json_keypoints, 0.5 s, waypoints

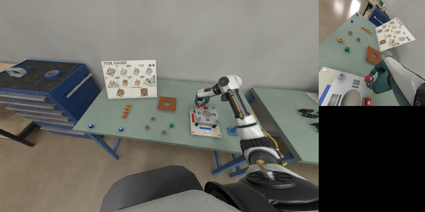R 478 -376 982, 0 0 -100, 59 81 0, 3, tips 16 33 124, 17 58 125, 6 45 62, -10 43 56, -22 42 51. Base. Head -12 48. Camera 73 -22 1502, 65 -14 -75, -21 -98 0
{"arm": {"points": [477.4, -375.3, 1102.5, 470.8, -385.1, 982.5, 484.5, -366.2, 982.4], "thumb": [15.7, 33.1, 124.2], "index": [17.3, 57.6, 125.4], "middle": [6.5, 45.4, 62.5], "ring": [-10.1, 43.1, 55.9], "little": [-21.9, 41.5, 50.6]}, "base": [0.0, 0.0, 0.000], "head": [-0.210, 0.838]}

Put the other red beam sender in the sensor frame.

{"arm": {"points": [450.0, -376.6, 1086.0, 446.7, -386.3, 966.0, 453.5, -367.4, 966.0], "thumb": [19.7, 50.1, 118.2], "index": [19.0, 41.3, 119.2], "middle": [6.5, 44.6, 63.1], "ring": [-10.2, 43.3, 55.8], "little": [-21.5, 41.5, 50.6]}}
